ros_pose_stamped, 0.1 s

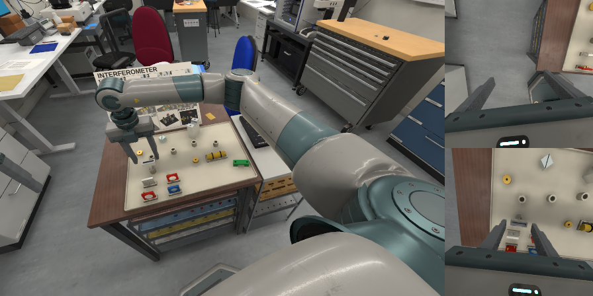R 615 0 838, 0 0 -100, -24 -97 0, 65. L 562 331 937, 0 0 -100, -1 -100 0, 128. Camera 124 -38 1338, 58 -34 -74, -50 -86 0
right_pose: {position: {x: 0.6146, y: 0.0002, z: 0.8384}, orientation: {x: 0.993, y: -0.120, z: 0.000, w: 0.001}}
right_gripper: {position: 0.0646}
left_pose: {position: {x: 0.5616, y: 0.3310, z: 0.9367}, orientation: {x: 1.000, y: -0.003, z: 0.000, w: 0.000}}
left_gripper: {position: 0.1280}

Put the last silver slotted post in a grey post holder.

right_pose: {position: {x: 0.6144, y: -0.0003, z: 0.8320}, orientation: {x: 0.993, y: -0.120, z: 0.001, w: 0.000}}
left_pose: {position: {x: 0.5616, y: 0.3312, z: 0.9367}, orientation: {x: 1.000, y: -0.003, z: 0.000, w: 0.000}}
